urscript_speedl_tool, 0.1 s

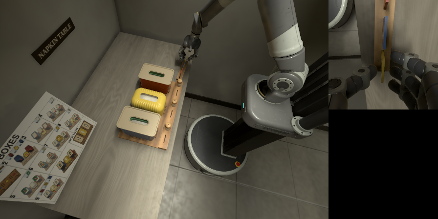R 215 754 858, -9 100 3, -95 -9 31, 21, tips 0 -23 175, 30 21 178, 0 22 178, -30 21 178. Base. Camera 836, 6 88 48, 100 -7 0

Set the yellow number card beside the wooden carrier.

speedl(in_tool([0.000, -0.002, 0.022, 0.00, 0.00, 0.00]), a=5)
rq_move(226)
set_thumb([0.000, 0.014, -0.003])
set_index([0.000, -0.012, 0.000])
set_middle([0.000, 0.000, 0.000])
set_ring([0.000, 0.000, 0.000])
set_base([0.000, 0.000, 0.00])
